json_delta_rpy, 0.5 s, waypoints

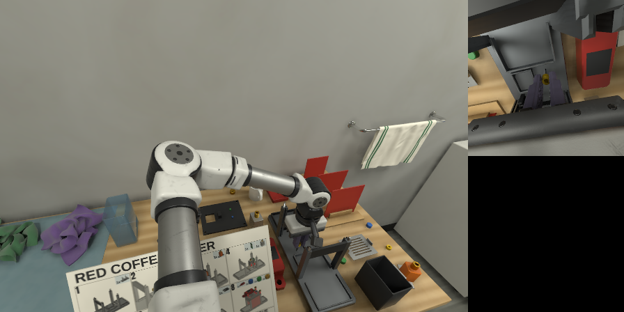R 591 -317 69, 0 0 -100, 0 100 0, 13. Base. Camera 256 -21 680, 80 -19 -57, -23 -97 0

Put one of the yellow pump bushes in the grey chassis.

{"arm": {"position": {"x": 1.1, "y": -1.4, "z": -14.2}, "grip": 0.00}}
